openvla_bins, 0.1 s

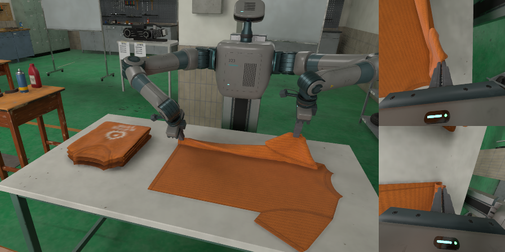R -38 54 1278, 17 47 87, 23 -87 43, 4. L 453 32 1108, 9 71 70, 27 -69 67, 3. Base. Camera 627, 1 -91 -41

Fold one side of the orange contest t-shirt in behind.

128 130 127 132 128 128 0 126 136 125 132 129 127 2 128 128 128
